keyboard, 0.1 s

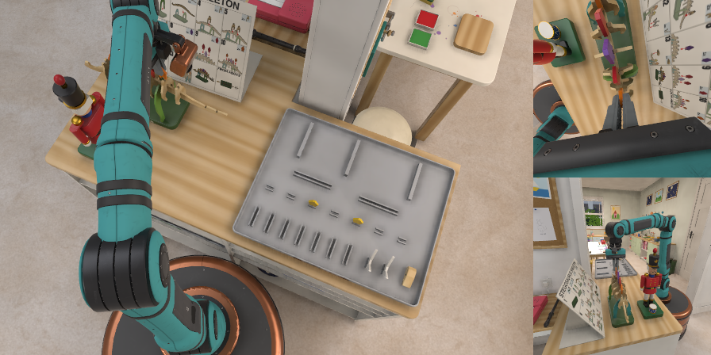R -267 912 633, 0 100 -1, 38 1 92, 5. Base. Camera 1146, 1 94 34, 100 -1 0

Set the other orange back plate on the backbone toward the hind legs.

> d1 f2 x5
